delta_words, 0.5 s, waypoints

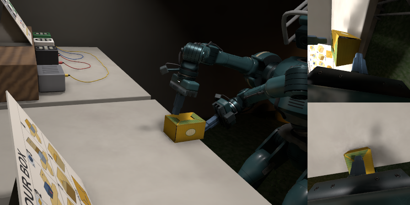R 112 375 914, -17 98 -8, -41 0 91, 0. L 233 456 964, -78 53 -34, 48 85 21, 0. Base. Camera 474, 3 36 93, 100 -9 0

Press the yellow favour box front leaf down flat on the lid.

R left 2 up 4 tipaway 0 L up 1 away 1 tipleft 1 open 1 B500500500
